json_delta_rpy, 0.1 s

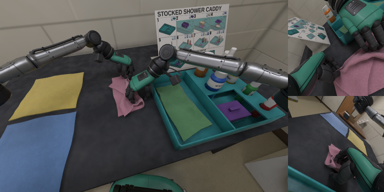R 464 65 19, -2 6 -100, -35 93 6, 39, tips 15 20 124, 21 74 125, 4 74 125, -13 74 122, -28 75 109. L 608 150 28, 0 -1 -100, -35 94 -1, 3, tips 16 -39 124, 22 -57 125, 4 -57 126, -12 -51 122, -28 -53 109. Base. Head 6 37. Camera 181 9 386, 64 8 -77, 10 -100 -2

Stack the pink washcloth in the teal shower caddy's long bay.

{"right": {"position": {"x": -0.2, "y": 1.3, "z": -0.3}, "grip": 0.33, "index": {"index_x": 0.0, "index_y": -1.2, "index_z": 0.0}, "middle": {"middle_x": 0.0, "middle_y": -1.2, "middle_z": 0.0}, "ring": {"ring_x": 0.0, "ring_y": -1.3, "ring_z": 0.0}, "little": {"little_x": 0.5, "little_y": -1.5, "little_z": 0.0}}, "left": {"grip": 0.00}}
